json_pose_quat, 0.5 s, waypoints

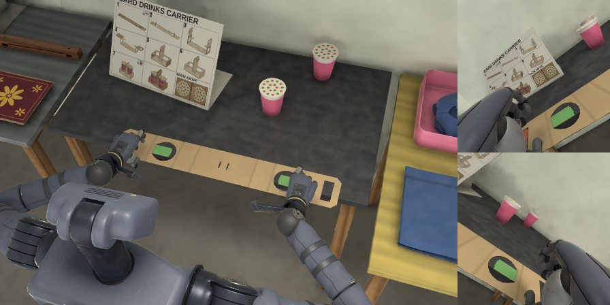R 541 -258 865, 45 4 -89, 89 1 45, 28, tips 16 17 107, 16 77 107, 6 43 74, -10 40 66, -22 39 59. L 530 239 864, 46 -2 -89, -89 -2 -46, 28, tips 16 -17 107, 16 -77 108, 6 -44 74, -10 -41 66, -21 -39 60. Base. Camera -233 -377 2104, 55 23 -81, 33 -94 -4
{"right": {"position": [0.541, -0.258, 0.865], "rotation": [0.153, 0.681, 0.694, 0.176], "gripper": 0.028, "thumb": [0.016, 0.017, 0.107], "index": [0.016, 0.077, 0.107], "middle": [0.006, 0.043, 0.074], "ring": [-0.010, 0.040, 0.066], "little": [-0.022, 0.039, 0.059]}, "left": {"position": [0.530, 0.239, 0.864], "rotation": [0.157, -0.694, 0.681, -0.175], "gripper": 0.028, "thumb": [0.016, -0.017, 0.107], "index": [0.016, -0.077, 0.108], "middle": [0.006, -0.044, 0.074], "ring": [-0.010, -0.041, 0.066], "little": [-0.021, -0.039, 0.060]}, "base": [0.000, 0.000, 0.000]}

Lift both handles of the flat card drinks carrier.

{"right": {"position": [0.507, -0.292, 0.840], "rotation": [0.376, 0.591, 0.628, 0.338], "index": [0.016, 0.078, 0.107], "little": [-0.021, 0.040, 0.058]}, "left": {"position": [0.494, 0.271, 0.838], "rotation": [0.384, -0.602, 0.617, -0.330], "gripper": 0.029, "ring": [-0.010, -0.041, 0.065]}, "base": [0.000, 0.000, -0.001]}
